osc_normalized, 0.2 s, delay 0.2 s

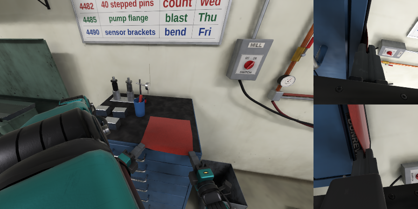R 414 256 1, 46 89 -1, 1 1 100, 2. L 247 422 7, 92 39 0, 0 -1 100, 3. Camera 92 74 467, 49 70 -51, 82 -57 0

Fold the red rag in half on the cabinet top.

[0.000, 0.000, 0.000, 0.001, 0.001, 0.006, 1.00, 0.000, 0.000, 0.000, 0.000, 0.000, 0.000, 0.99]
